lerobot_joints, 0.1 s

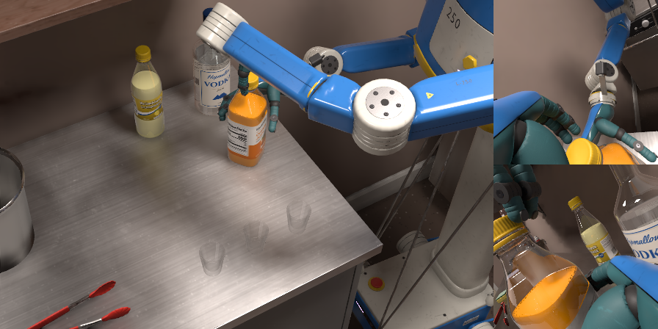R joints -29 1 -2 123 35 -21 47, 471 -198 109, 70 67 -26, 69 -72 0, 96, tips 15 -10 123, 21 103 125, 4 103 126. L joints 83 8 -63 61 111 -82 -71, 470 -193 236, 0 0 -100, 73 68 0, 58, tips 19 -11 124, 19 -85 125, 3 -83 125. Torso joints 772. Base. Camera 990 839 1303, -29 -59 -76, -90 43 2
{"right_j1.pos": -28.9, "right_j2.pos": 1.1, "right_j3.pos": -2.2, "right_j4.pos": 122.9, "right_j5.pos": 35.1, "right_j6.pos": -20.6, "right_j7.pos": 47.0, "right_grip.pos": 100, "right_thumb_x.pos": 15.2, "right_thumb_y.pos": -10.0, "right_thumb_z.pos": 123.4, "right_index_x.pos": 20.9, "right_index_y.pos": 103.2, "right_index_z.pos": 125.1, "right_middle_x.pos": 4.2, "right_middle_y.pos": 102.5, "right_middle_z.pos": 125.5, "left_j1.pos": 83.2, "left_j2.pos": 7.6, "left_j3.pos": -63.2, "left_j4.pos": 60.8, "left_j5.pos": 111.5, "left_j6.pos": -82.1, "left_j7.pos": -71.3, "left_grip.pos": 61, "left_thumb_x.pos": 18.6, "left_thumb_y.pos": -10.5, "left_thumb_z.pos": 124.1, "left_index_x.pos": 19.5, "left_index_y.pos": -84.7, "left_index_z.pos": 125.3, "left_middle_x.pos": 3.0, "left_middle_y.pos": -83.0, "left_middle_z.pos": 125.0, "t1.pos": 771.7, "forward.pos": 0.0, "left.pos": 0.0, "turn_left.pos": 0.0}

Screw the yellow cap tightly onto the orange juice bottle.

{"right_j1.pos": -28.9, "right_j2.pos": 1.1, "right_j3.pos": -2.3, "right_j4.pos": 123.0, "right_j5.pos": 35.1, "right_j6.pos": -20.6, "right_j7.pos": 47.0, "right_grip.pos": 100, "right_thumb_x.pos": 15.2, "right_thumb_y.pos": -13.0, "right_thumb_z.pos": 122.4, "right_index_x.pos": 20.6, "right_index_y.pos": 105.5, "right_index_z.pos": 124.8, "right_middle_x.pos": 4.3, "right_middle_y.pos": 106.4, "right_middle_z.pos": 125.2, "left_j1.pos": 84.2, "left_j2.pos": 9.3, "left_j3.pos": -61.8, "left_j4.pos": 63.5, "left_j5.pos": 112.1, "left_j6.pos": -83.2, "left_j7.pos": -68.9, "left_grip.pos": 65, "left_thumb_x.pos": 16.3, "left_thumb_y.pos": -7.8, "left_thumb_z.pos": 124.3, "left_index_x.pos": 21.0, "left_index_y.pos": -86.5, "left_index_z.pos": 125.7, "left_middle_x.pos": 3.5, "left_middle_y.pos": -86.0, "left_middle_z.pos": 125.4, "t1.pos": 771.7, "forward.pos": 0.0, "left.pos": 0.1, "turn_left.pos": 0.0}
